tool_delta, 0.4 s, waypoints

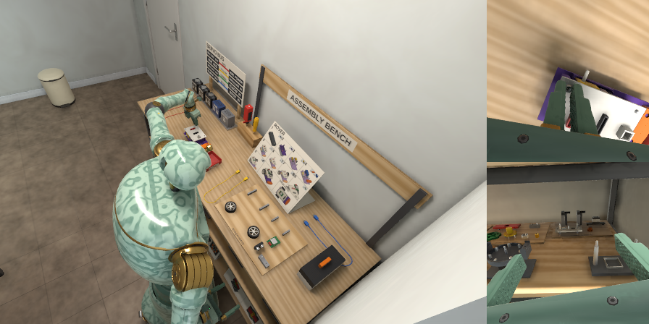R 56 1299 352, 82 7 56, 56 -19 -80, 110. L -203 1090 1299, 18 98 8, 69 -6 -73, 8. Base. Camera 2033, 7 74 67, 100 -9 0

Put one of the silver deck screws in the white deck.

R500500500 L497500510500500500493 B500500500
